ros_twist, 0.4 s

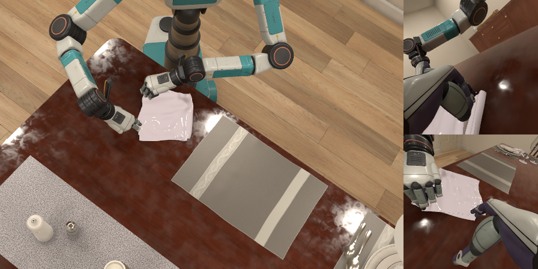R 460 -303 37, -39 3 -92, 56 80 -21, 93, tips 15 -10 122, 24 103 119, 5 107 123, -9 31 78, -19 32 71. L 348 -210 10, 3 -35 -94, -8 93 -35, 0, tips 21 -45 80, 18 -49 119, 6 -36 87, -9 -32 78, -20 -32 71. Camera 1191 -333 1557, -38 18 -91, 17 98 12

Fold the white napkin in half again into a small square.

right_twist: {linear: {x: -0.020, y: 0.003, z: -0.027}, angular: {x: 0.00, y: 0.00, z: 0.00}}
right_gripper: {position: 0.093}
right_thumb: {thumb_x: 0.000, thumb_y: 0.000, thumb_z: 0.000}
right_index: {index_x: 0.000, index_y: 0.000, index_z: 0.000}
right_middle: {middle_x: 0.000, middle_y: 0.000, middle_z: 0.000}
right_ring: {ring_x: 0.000, ring_y: 0.000, ring_z: 0.000}
right_little: {little_x: 0.000, little_y: 0.000, little_z: 0.000}
left_twist: {linear: {x: 0.000, y: 0.000, z: 0.001}, angular: {x: 0.00, y: 0.00, z: 0.00}}
left_gripper: {position: 0.000}
left_thumb: {thumb_x: 0.000, thumb_y: 0.000, thumb_z: 0.000}
left_index: {index_x: 0.000, index_y: 0.000, index_z: 0.000}
left_middle: {middle_x: 0.000, middle_y: 0.000, middle_z: 0.000}
left_ring: {ring_x: 0.000, ring_y: 0.000, ring_z: 0.000}
left_little: {little_x: 0.000, little_y: 0.000, little_z: 0.000}
